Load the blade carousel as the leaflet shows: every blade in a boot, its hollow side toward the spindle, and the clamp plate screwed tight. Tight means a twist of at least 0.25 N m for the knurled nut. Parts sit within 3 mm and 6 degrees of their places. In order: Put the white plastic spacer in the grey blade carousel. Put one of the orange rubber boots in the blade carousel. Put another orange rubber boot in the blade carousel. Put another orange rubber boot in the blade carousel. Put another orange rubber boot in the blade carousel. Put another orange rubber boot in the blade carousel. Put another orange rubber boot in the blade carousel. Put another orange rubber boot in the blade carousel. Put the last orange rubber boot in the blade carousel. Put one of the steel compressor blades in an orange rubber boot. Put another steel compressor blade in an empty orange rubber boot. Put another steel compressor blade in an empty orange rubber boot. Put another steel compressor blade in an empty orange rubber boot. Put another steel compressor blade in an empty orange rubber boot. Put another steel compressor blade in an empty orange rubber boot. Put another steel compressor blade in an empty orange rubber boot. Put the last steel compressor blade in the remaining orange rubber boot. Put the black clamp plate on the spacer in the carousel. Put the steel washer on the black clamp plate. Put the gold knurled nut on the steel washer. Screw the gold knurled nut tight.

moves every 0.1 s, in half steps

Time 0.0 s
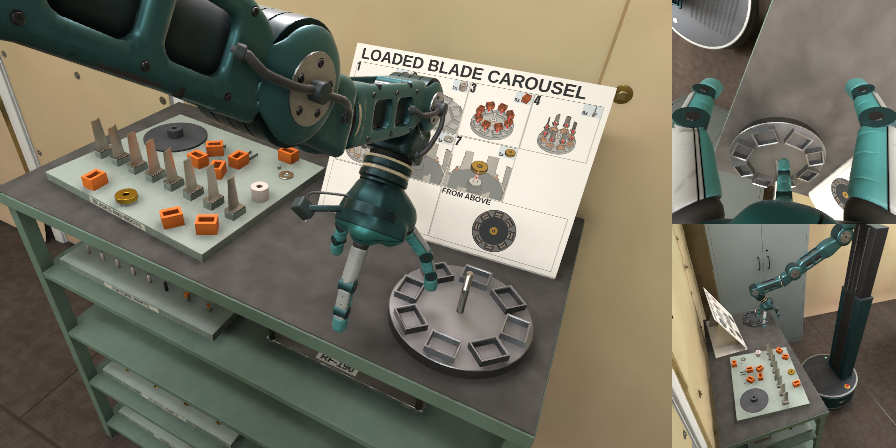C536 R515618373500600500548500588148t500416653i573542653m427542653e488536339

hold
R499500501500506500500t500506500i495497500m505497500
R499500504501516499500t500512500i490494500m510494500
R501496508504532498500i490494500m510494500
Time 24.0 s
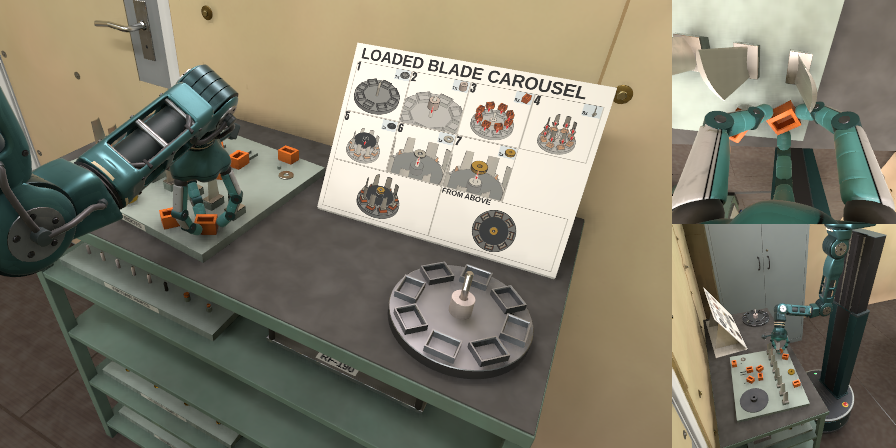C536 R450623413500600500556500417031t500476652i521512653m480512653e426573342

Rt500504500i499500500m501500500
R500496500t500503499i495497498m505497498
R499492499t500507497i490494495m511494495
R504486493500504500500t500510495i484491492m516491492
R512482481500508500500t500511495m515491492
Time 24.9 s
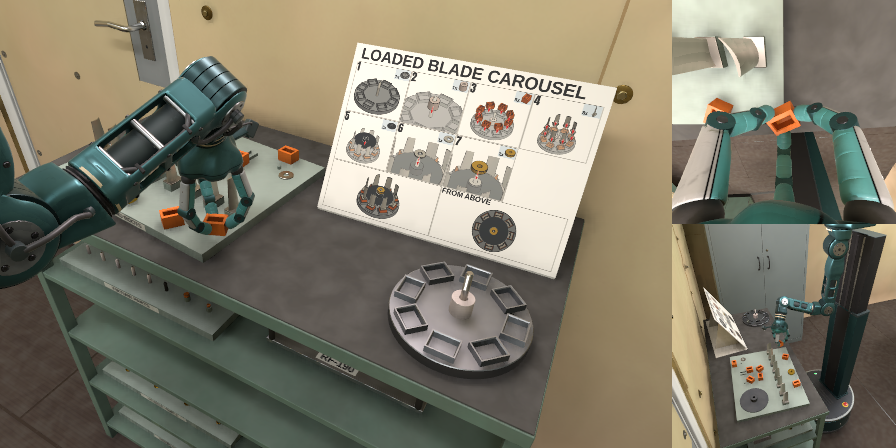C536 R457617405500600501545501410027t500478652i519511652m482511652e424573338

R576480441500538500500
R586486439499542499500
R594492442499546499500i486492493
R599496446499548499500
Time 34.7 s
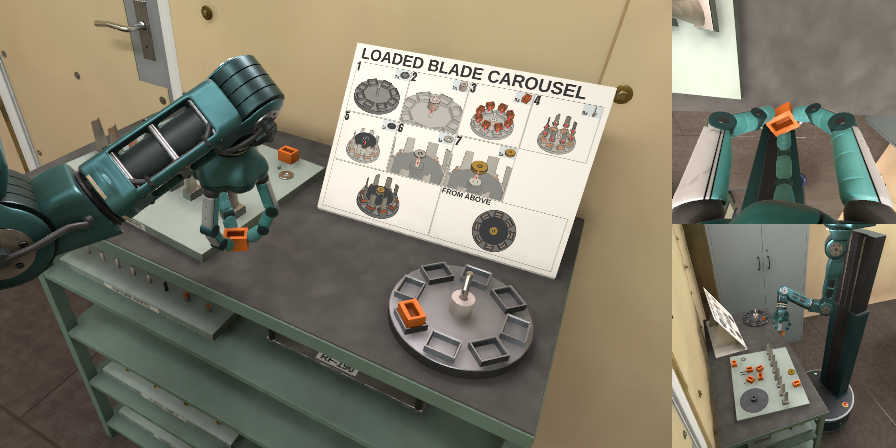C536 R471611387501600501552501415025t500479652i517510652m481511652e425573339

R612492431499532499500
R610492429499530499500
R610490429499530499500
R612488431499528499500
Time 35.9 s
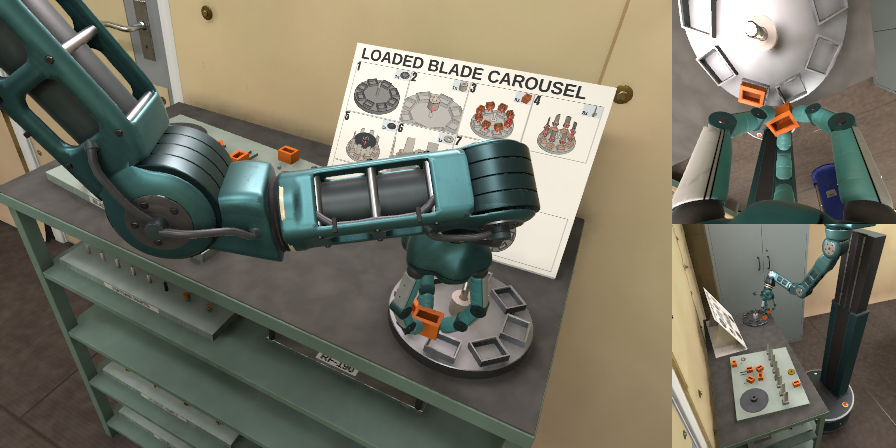C536 R532614353500600500506500400025t500479652i517510652m481511652e469560336

R534532504499506499500i485492493m515490493
R516520503m515490493
Rm515490493
Rm515490492
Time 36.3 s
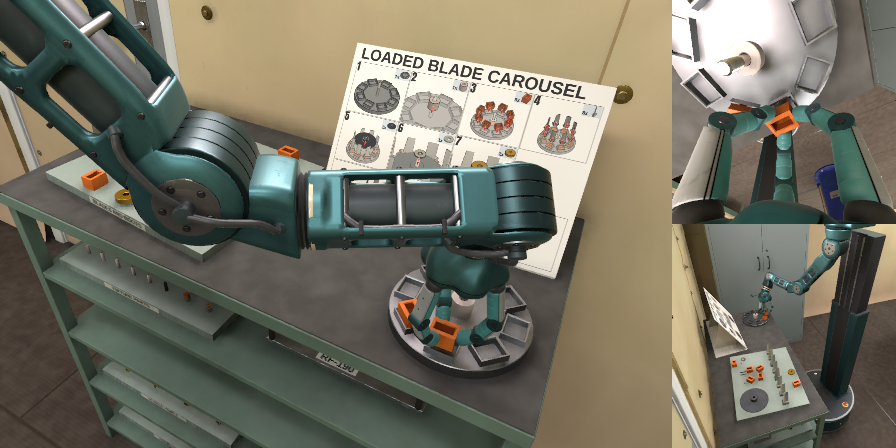C536 R538619354499600500503500400025t500479652i517510652m481511652e473557337

Rm515490492
R501500501m515490492
R506502500501500499500m515490492
R508506499m515490492
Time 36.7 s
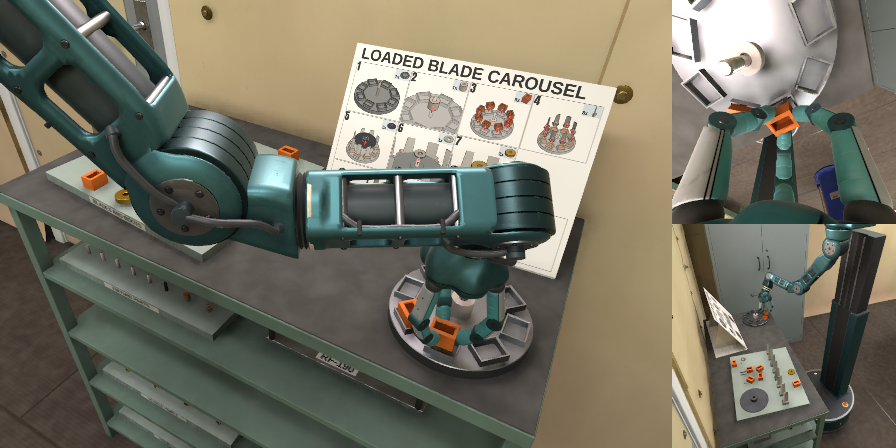C536 R538619354500600500503500400025t500479652i517510652m481511652e473557337

R506508500m515490492
R503510500m515489492
R500512500m515489492
R500512500m515489492
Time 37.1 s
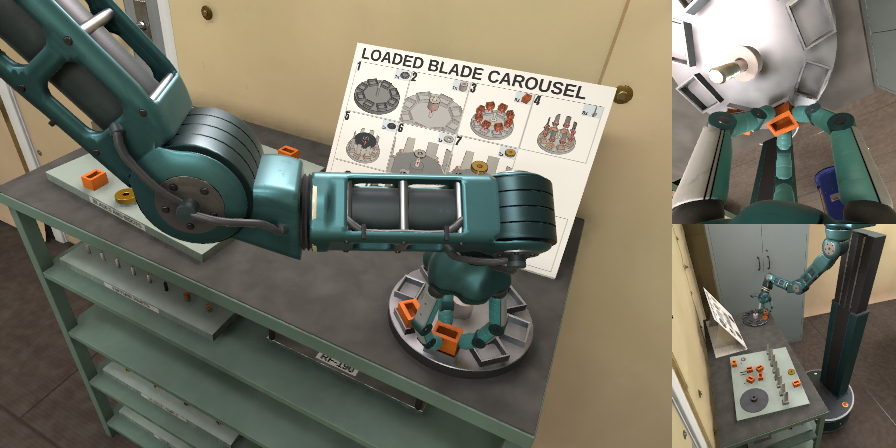C536 R539621354500600500503500400025t500479652i517510652m481511652e474556337

R500514500i486492493m515489492
R500516500m515489492
Ri487493494m515489492
Rm515489492
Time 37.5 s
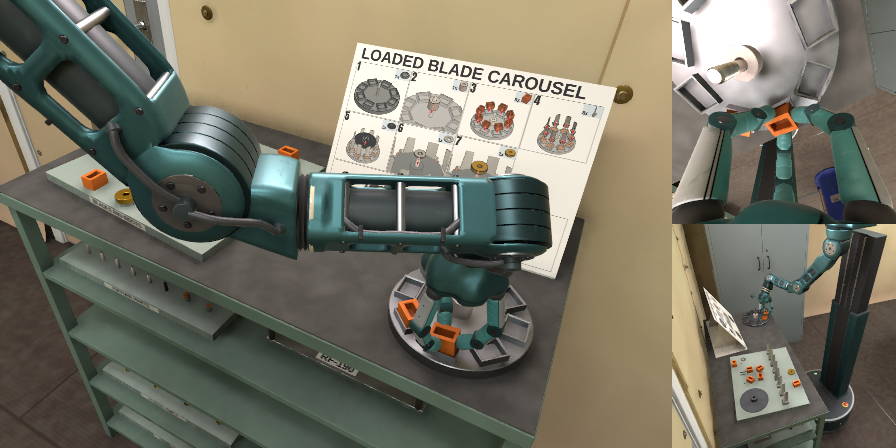C536 R539622354501600500503500400024t500479652i516509651m481511652e474556337

Ri489494495m515489491
Rm515489492
R503502500500500500500i489494496m515488491
Rm515488491
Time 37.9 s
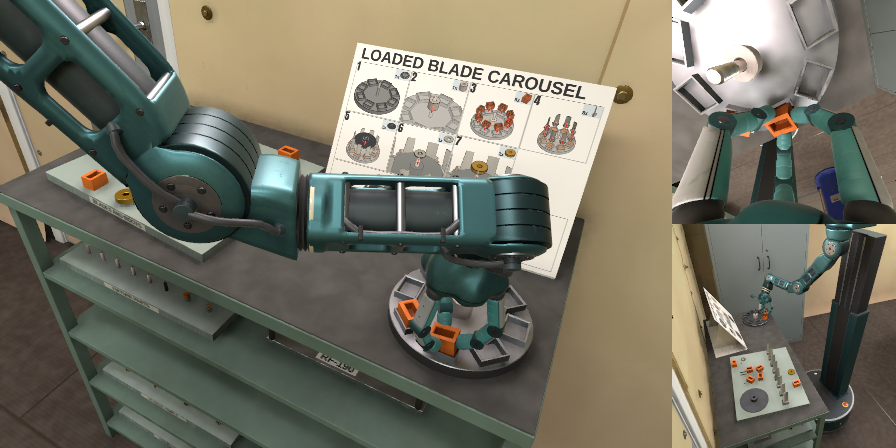C536 R539622354501600500503500400024t500479652i516509650m481511652e474556337

Rm515488491
R501504501m514488492
R501500501m514488492
Rm514488492
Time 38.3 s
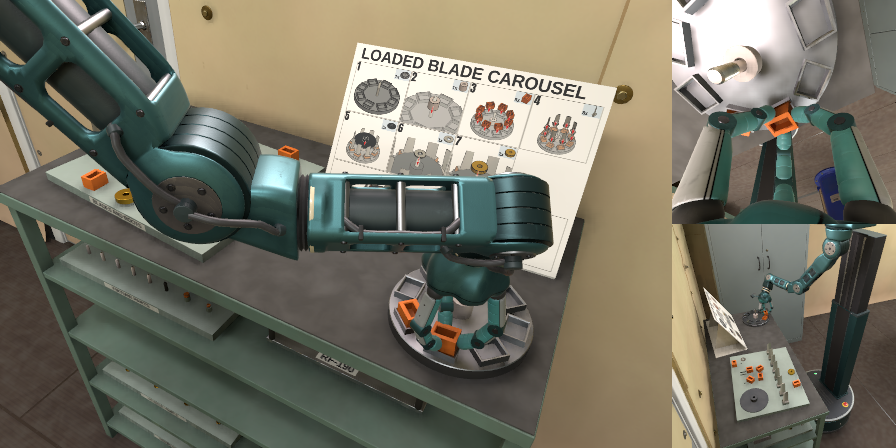C536 R539621354501600500503500400024t500479652i516509651m481511652e474556337

Rt499513494m514488491
Rt499513494m514487491
R500500500t499513494m514487491
Rt499513494m514487491
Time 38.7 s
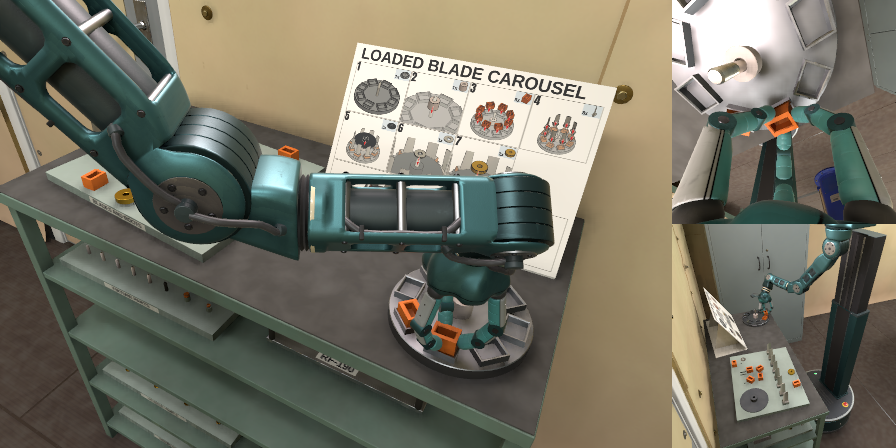C536 R539621354501600500503500400024t500479652i516509652m481511652e474557337

Rt499513494m514487491
Rt499513494m514487491
Rt499512495i490494495m513489493
R501506501t500505498i495497498m506495497
R501514501t500499500i500500501m499500500
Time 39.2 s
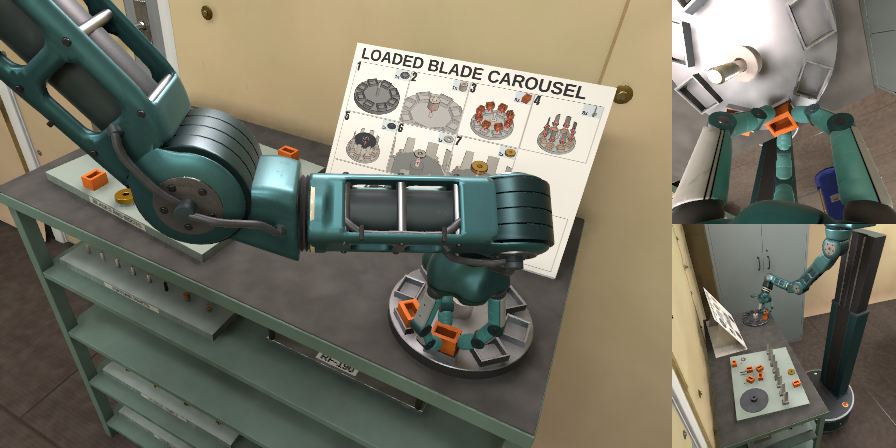C536 R539622354501600500503500400025t500479652i516509652m481511652e474556337

R501512501501500501500i501501500
Rt500498500i502501500m499501500
R501500499t500498500i502501499m499501500
R501496499t500496500i503502500m497502500
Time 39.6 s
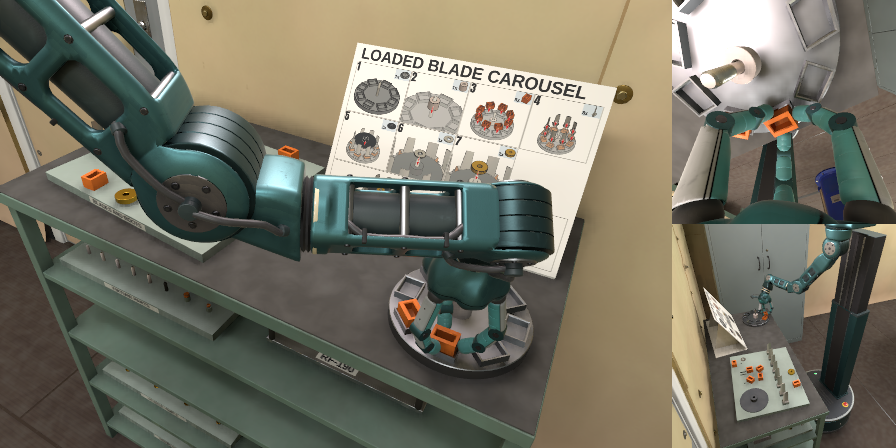C536 R539623354500600501503501400029t500477652i518510652m479512652e475556336

R501488501t500493500i508505500m492504500
R500478503m493504501
R491468508m495503501
R478462518m499500500
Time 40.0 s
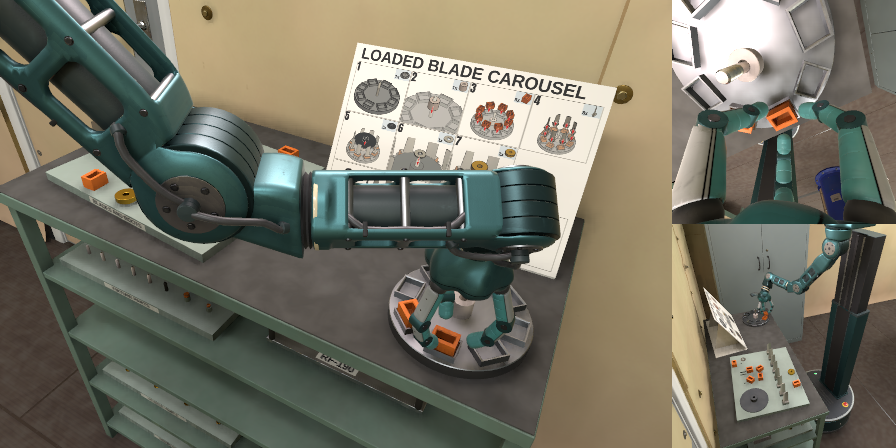C536 R539618354500600501503501400044t500470652i525515652m472516652e473557337

R462466531500498500500t500499500m501500500
R447470542500496500500i501501500
R432476550500494500500
R421480553499492501500
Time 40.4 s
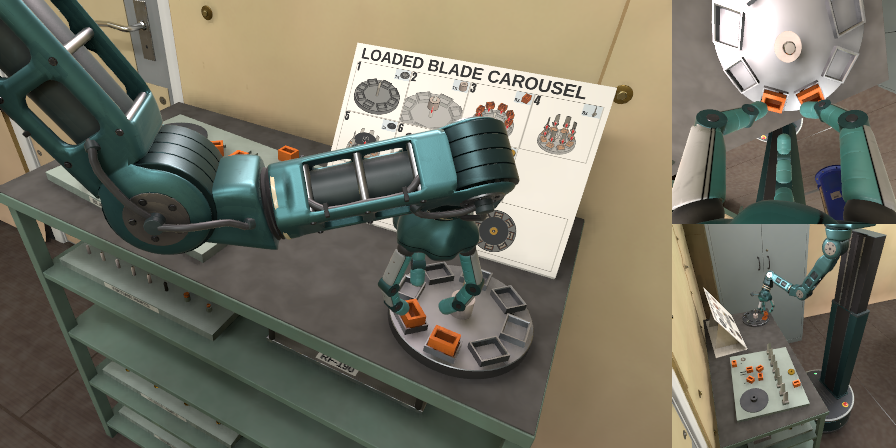C536 R528612363501600501505501400046t500469652i527515652m473516652e463563340

R410482557500492503500
R402484563501492501500
R394488566500490500500
R388490569499488501500
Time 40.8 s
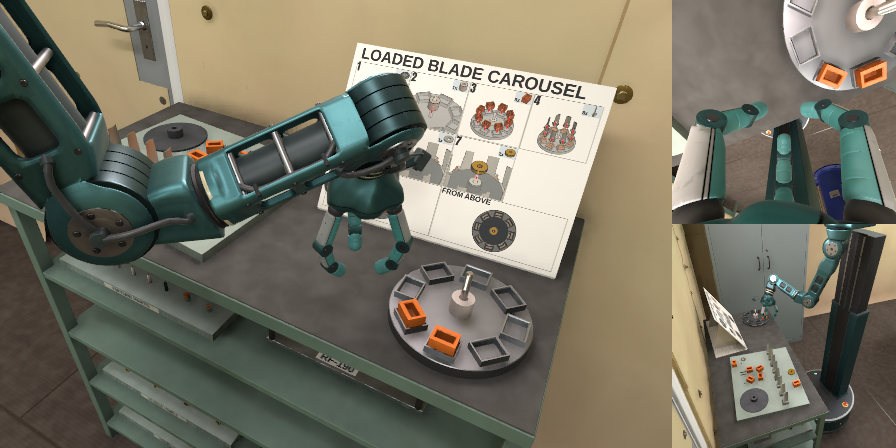C536 R511608374501600501511501401046t500469652i527516652m473516652e447569343

R388492569500488503500
R391496569501488501500
R391498569501486501500
R390498571501486501500
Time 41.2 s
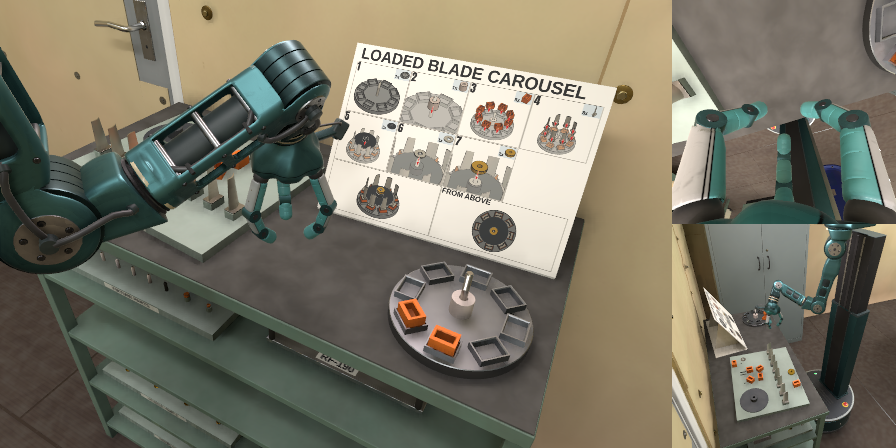C536 R483607391501600500522500402046t500469652i527516652m473516652e433572343

R390500571501486501500
R390502571501486501500
R390504571500486503500
R389506568501486501500
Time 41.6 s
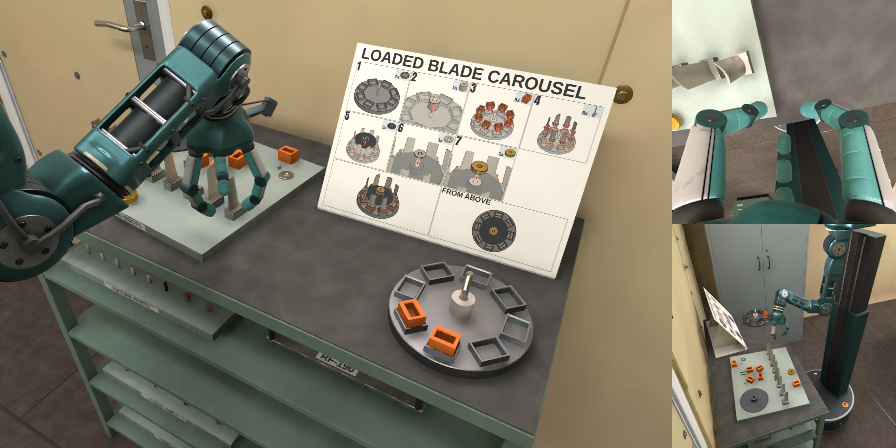C536 R459607405500600500532499405046t500469652i527516652m473516652e426573341

R391508566501486501500
R392512568501486501500
R391512569501486501500
R388510569501488501500
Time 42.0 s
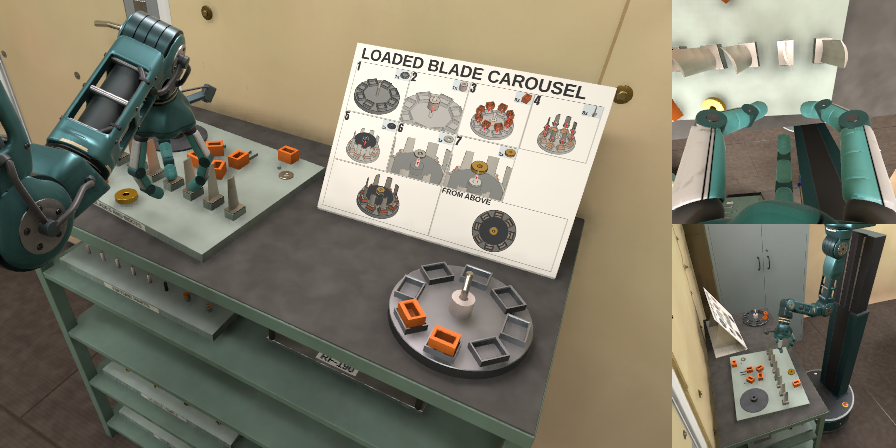C536 R435609419501600500541499409046t500469652i527516652m473516652e425573344

R389512568501488501500
R395514567501488501500
R401514564501490501500
R403512561503492503500
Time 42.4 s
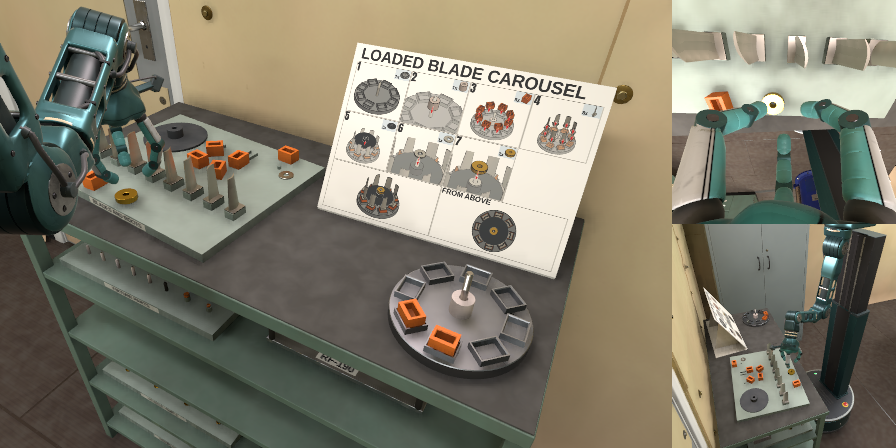C536 R412612433501600499549499413046t500469652i527516652m473516652e422571354

R411510552503492503500
R421512545501492501500
R437514538500494500500
R452512527501496501500
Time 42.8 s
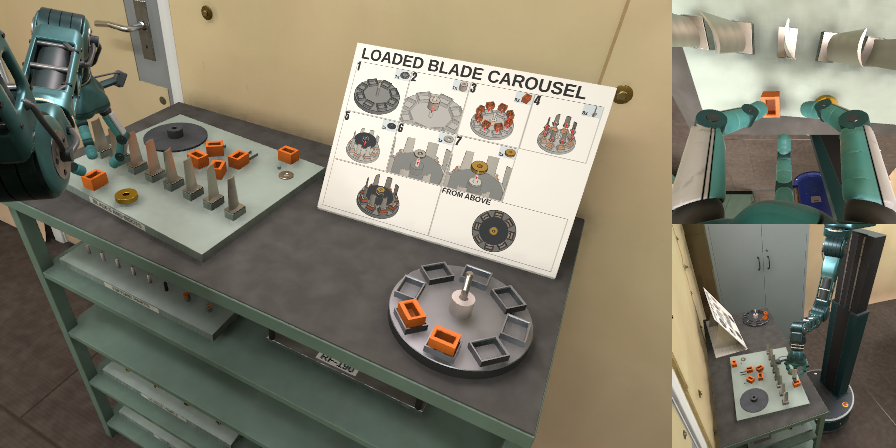C536 R396614442500600500553500415046t500469652i527516652m473516652e417569364

R473508516501498501500
R489502506
hold
hold
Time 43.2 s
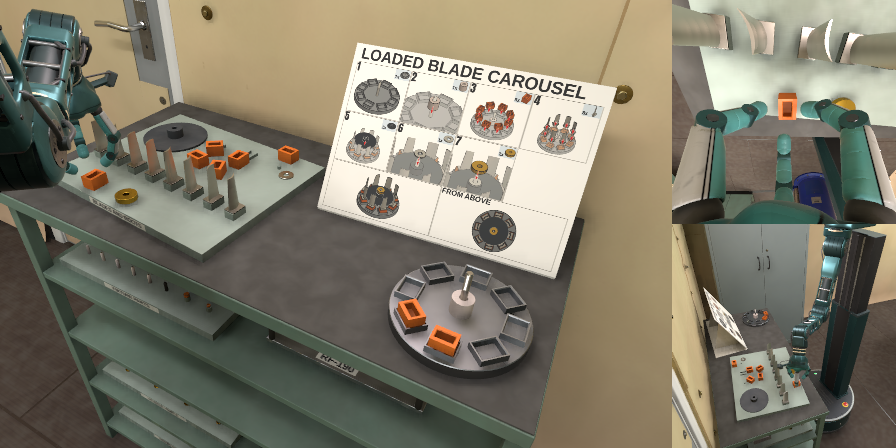C536 R391615445500600500554500416046t500469652i527516652m473516652e416568366

R506508500
R508516499
R507524498
R506526500500498500500
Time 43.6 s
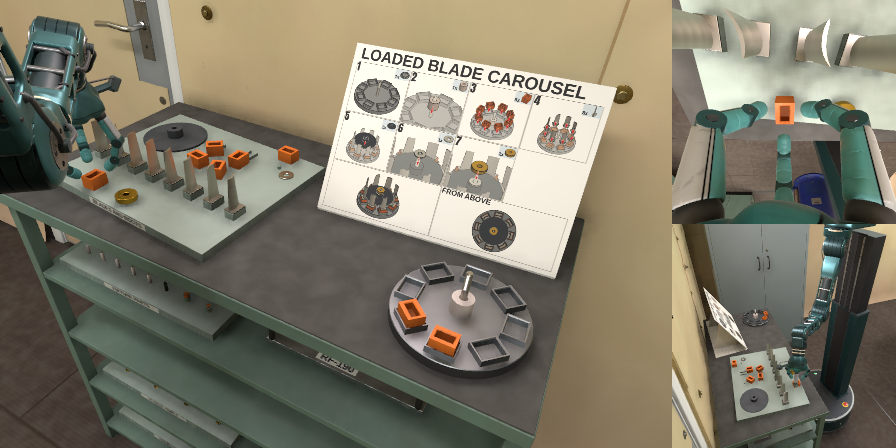C536 R392618444500600500554500416046t500469652i527516652m473516652e416568366

R503522500
R501516501
R500508500
hold
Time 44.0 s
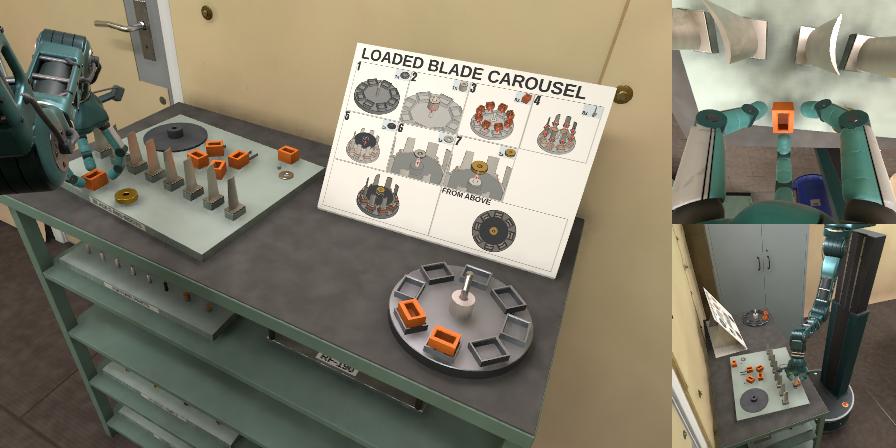C536 R393622444500600500555500417046t500469652i527516652m473516652e417568365

R500500500
hold
Rt500502500i499499500m502499500
Rt500505500i497498500m504498500
hold
Rt500504500i497498500m504498500
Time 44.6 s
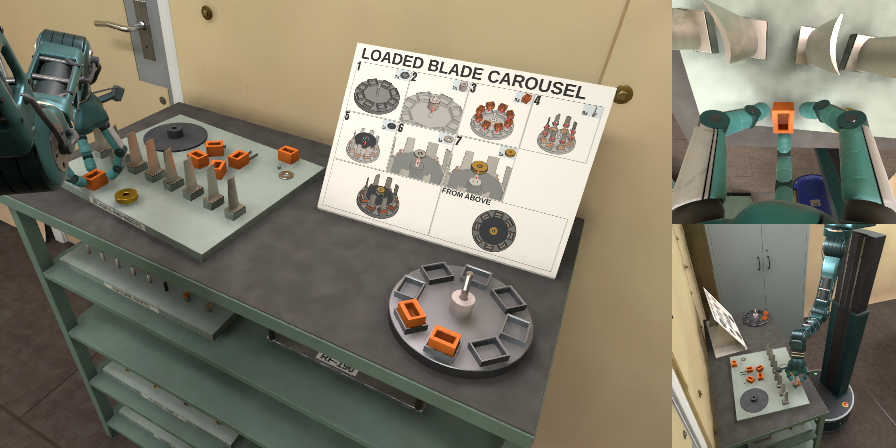C536 R393622444500600500555500417040t500473652i525514652m476514652e417568365

Rt500504500i497498500m504498500
Rt500504500i497498500m504498500
Rt500504500i497498500m504498500
Rt500505500i497498500m504498500
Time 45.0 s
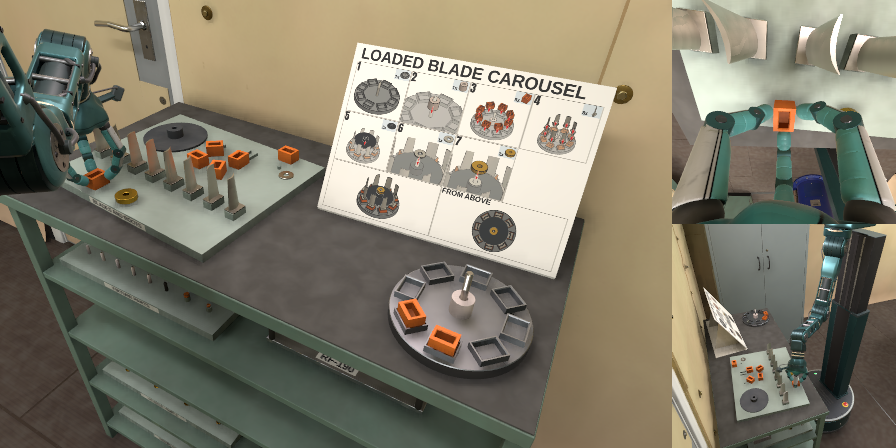C536 R393622444500600500555500417031t500477652i522513652m479512652e417568365

R500498500t500505500i497498500m501499500
R500494500t500501499i499499499m502499499
R500486500t500504498i494497498m507496497
R508478497500502500500t500508496i490494495m512493494
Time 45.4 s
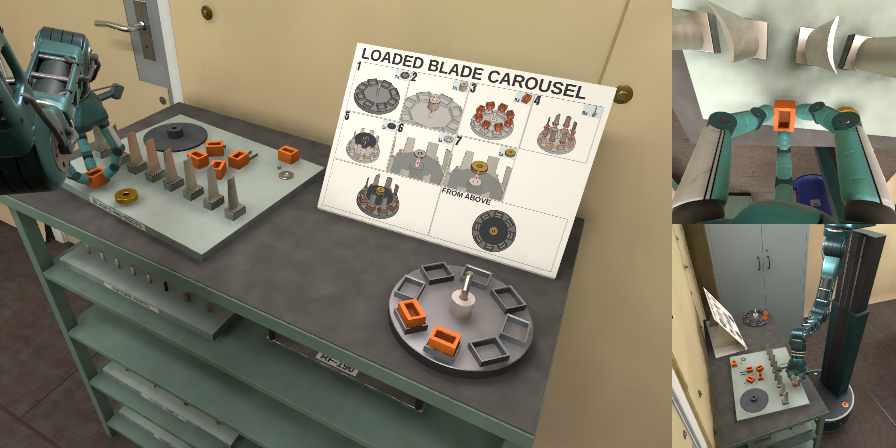C536 R393621444500600500555500417029t500478652i521512652m480511652e417568365

R519472490500504500500t500509496i489494495
R534470482500506500500
R545468479500508500500
R554468473500510500500t500509496i489494495m512493495
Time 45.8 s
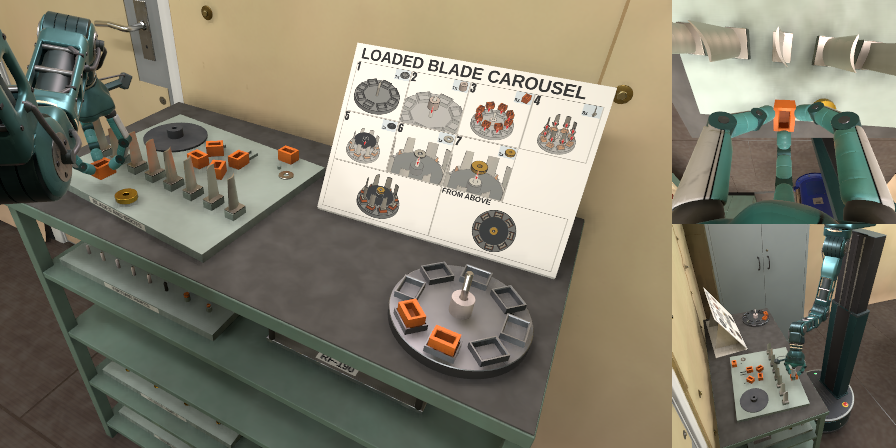C536 R399614441500600501551501414027t500479652i520512651m482511652e419569362

R559466469500510500500t500510496i487493494m513493494
R570464466499512499500t500512495i486492493m515492493
R580462464499514499500i485491493
R591464460497514500500
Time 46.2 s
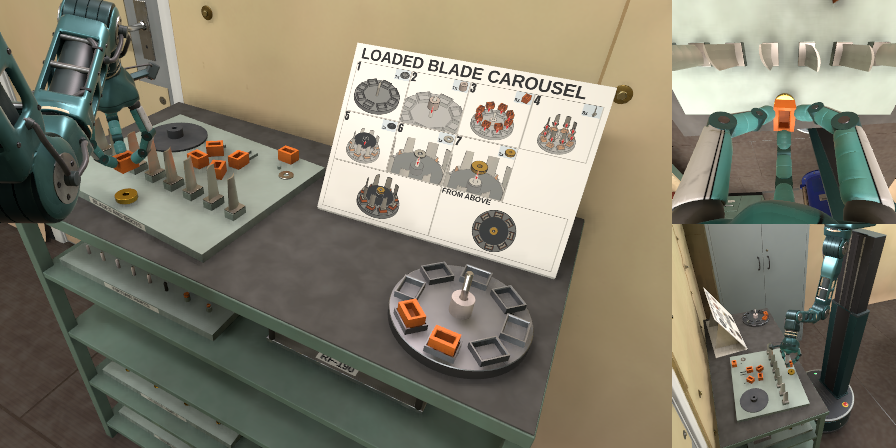C536 R414606434500600501543501410026t500479652i520511651m482510652e423571356

R601468458497516500500
R608470456499516499500
R613472453499516499500
R617476452499518499500
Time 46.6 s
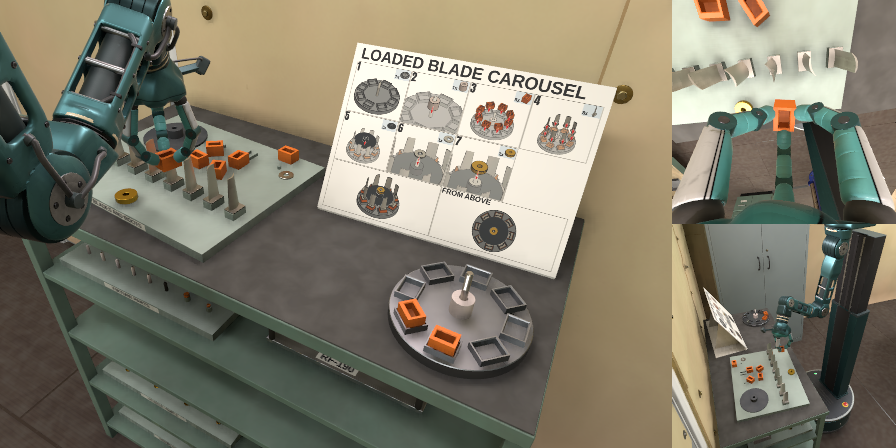C536 R437600425499600501533501405026t500479652i520511651m482510652e427572351

R617484452499520499500
R620492454499520499500
R623496457499518499500
R623506457499518499500
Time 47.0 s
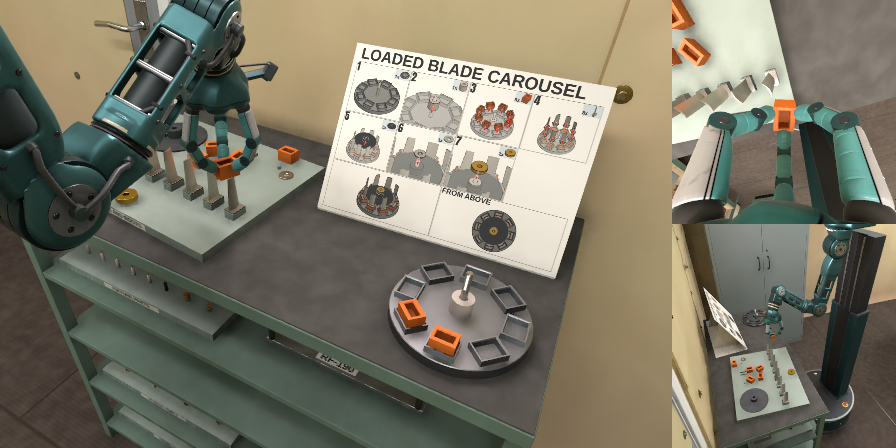C536 R463597415499600501519501402026t500479652i519511651m482510652e433572350

R621516457499520499500
R625518458499520499500
R626518460500518497500
R624524460500518497500
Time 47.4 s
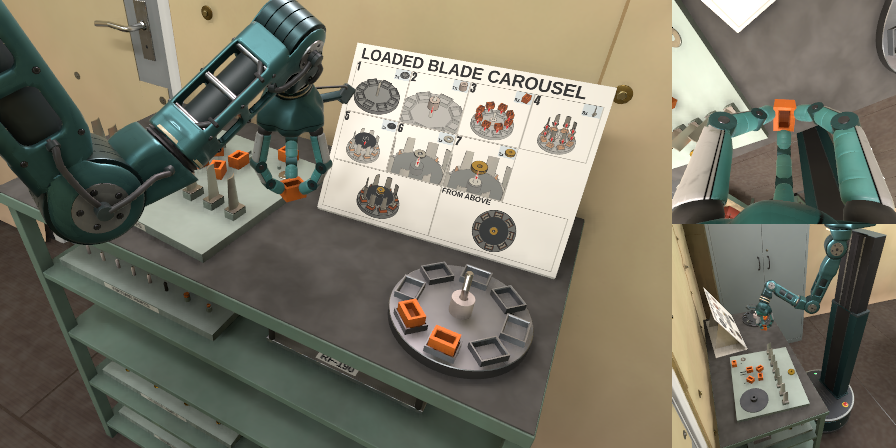C536 R489601406499600500504501400026t500479652i519511651m483510652e442570351

R615530460499518499500
R608532465499518499500
R603532468500516497500
R596532470500514497500
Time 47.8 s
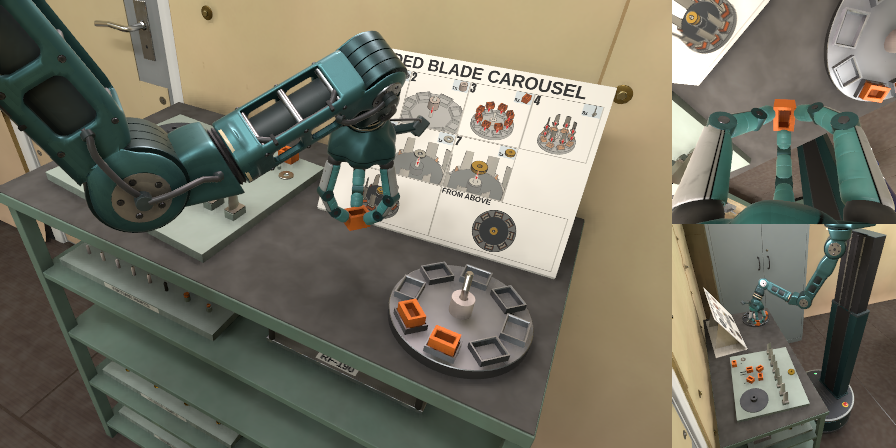C536 R513607398499600500492500400025t500479652i519511651m483510652e454566352

R589532472500514497500i486491493m513492493
R580532472500514497500
R574530474501512499500i486491493
R568526480500510500500i487491493
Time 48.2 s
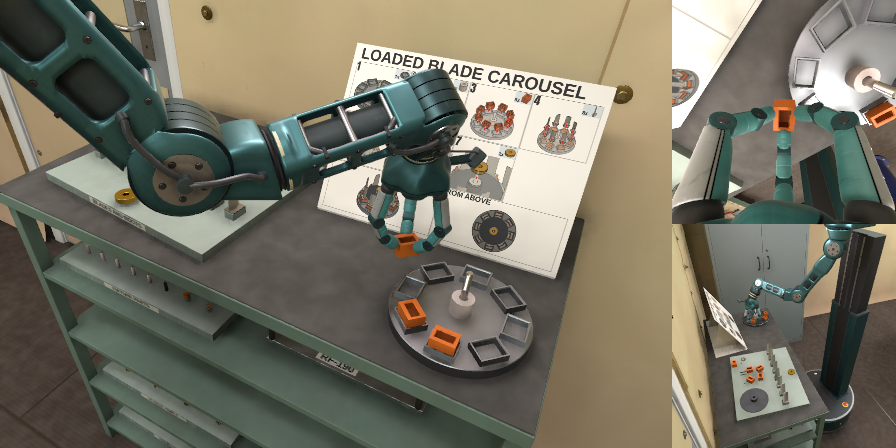C536 R531614392499600501482500402025t500479652i519511651m483510652e466560352

R560522486499508499500i487491493
R545518489500506497500i487490493
R531514490500504497500i487490493
R515508495i487490493
